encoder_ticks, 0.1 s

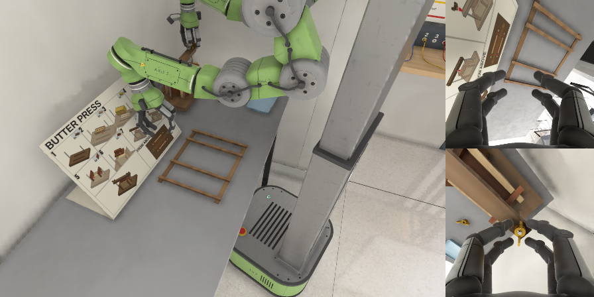R joints -6 43 6 55 132 131 165, 648 -142 168, 0 0 -100, 89 -45 0, 20, tips 19 -18 145, 18 19 146, -18 16 146, -18 -19 146. L joints 20 -30 86 44 67 -157 84, 376 308 160, -27 -7 -96, -78 -57 26, 46, tips 18 30 146, 18 -31 147, -18 -31 146, -18 31 146. Torso joints 807. Base. Camera -200 742 819, 41 -54 -74, -79 -61 0
1983,2534,2111,2678,3554,3534,3928,20,19,-18,145,18,19,146,-18,16,146,-18,-19,146,2271,1704,3028,2554,2809,257,3000,46,18,30,146,18,-31,147,-18,-31,146,-18,31,146,807,0,0,2048

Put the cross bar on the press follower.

1983,2534,2111,2678,3554,3534,3928,43,19,-28,146,18,29,146,-18,29,146,-18,-31,146,2271,1704,3028,2554,2809,257,3000,46,18,31,146,18,-32,146,-18,-31,146,-18,31,146,807,0,0,2048
